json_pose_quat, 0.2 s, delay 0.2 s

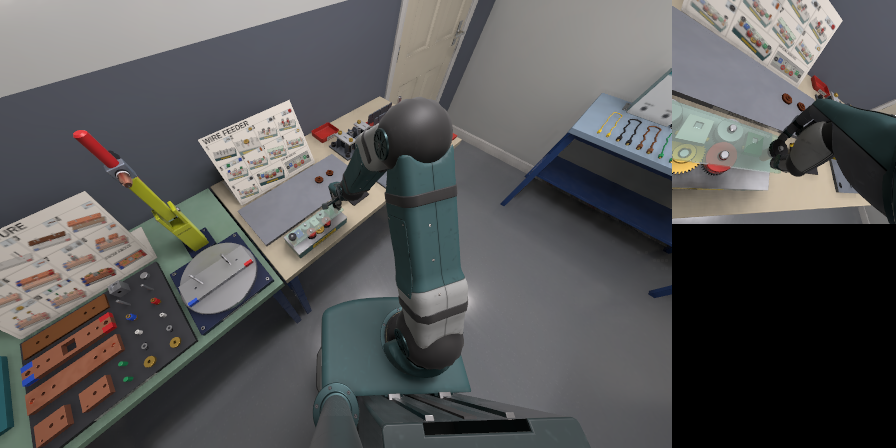R 556 157 99, 0 -1 -100, 96 29 -1, 13, tips 10 28 124, 16 66 126, 6 45 62. Base. Head -2 57. Camera 10 171 804, 54 -1 -84, -3 -100 0
{"arm": {"position": [0.556, 0.157, 0.099], "rotation": [0.002, 0.598, 0.802, -0.006], "gripper": 0.013, "thumb": [0.010, 0.028, 0.124], "index": [0.016, 0.066, 0.126], "middle": [0.006, 0.045, 0.062]}, "base": [0.000, 0.000, 0.000], "head": [-0.027, 1.000]}

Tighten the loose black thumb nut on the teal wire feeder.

{"arm": {"position": [0.557, 0.155, 0.100], "rotation": [0.000, 0.600, 0.800, -0.006], "gripper": 0.029, "thumb": [0.013, 0.016, 0.124], "index": [0.015, 0.078, 0.125], "middle": [0.006, 0.044, 0.068]}}
